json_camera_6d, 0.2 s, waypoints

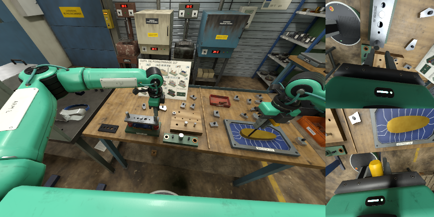R 429 76 479, 0 69 72, 100 5 -4, 19. L -33 16 605, 2 70 72, 15 -71 69, 32. Base. Head 3 46. Camera 616, 0 -70 -72
{"right": {"position": [0.429, 0.076, 0.479], "rotation": [0.066, -0.718, 0.693, 0.998, 0.049, -0.045], "gripper": 0.019}, "left": {"position": [-0.033, 0.016, 0.605], "rotation": [-0.989, -0.092, 0.114, 0.146, -0.711, 0.688], "gripper": 0.032}, "base": [0.000, 0.000, 0.000], "head": [0.051, 0.798]}

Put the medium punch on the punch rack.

{"right": {"position": [0.429, 0.076, 0.479], "rotation": [0.066, -0.718, 0.693, 0.998, 0.048, -0.045], "gripper": 0.011}, "left": {"position": [-0.088, 0.019, 0.610], "rotation": [-0.989, -0.098, 0.108, 0.145, -0.704, 0.695], "gripper": 0.035}, "base": [0.000, 0.000, 0.000], "head": [0.053, 0.798]}
